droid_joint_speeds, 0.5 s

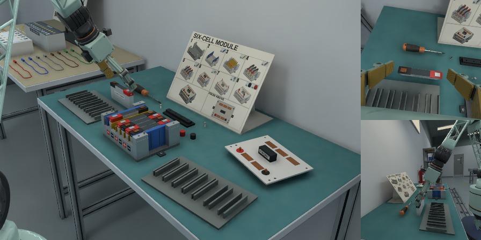R joints 41 35 102 -47 30 86, 608 -668 92, 1 -50 -86, -100 -3 0, 166. Torso joints 10. Camera -680 3 668, 71 -53 -46, -60 -80 0

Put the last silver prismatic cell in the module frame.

[0.00, 0.02, 0.01, -0.01, -0.01, 0.03, 0.26, 0.000]
